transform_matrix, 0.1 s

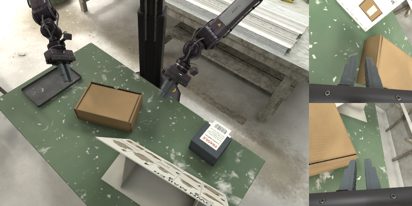R 576 -206 985, 69 51 -51, 71 -37 60, 13. L 543 186 954, 66 -40 -64, 8 -80 59, 15. Base. Camera 1129 254 1690, -59 -10 -80, -21 98 3
right matrix: -0.115 0.711 0.694 0.576 0.779 -0.369 0.507 -0.206 0.617 0.598 -0.511 0.985; gripper: 0.013
left matrix: 0.747 0.083 0.660 0.543 0.441 -0.805 -0.398 0.186 0.498 0.588 -0.638 0.954; gripper: 0.015
base: 0.000 0.000 0.000

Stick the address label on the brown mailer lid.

right matrix: 0.051 0.738 0.673 0.582 0.774 -0.456 0.440 -0.198 0.632 0.498 -0.594 0.983; gripper: 0.009
left matrix: 0.704 0.144 0.696 0.545 0.567 -0.703 -0.428 0.237 0.428 0.696 -0.577 0.954
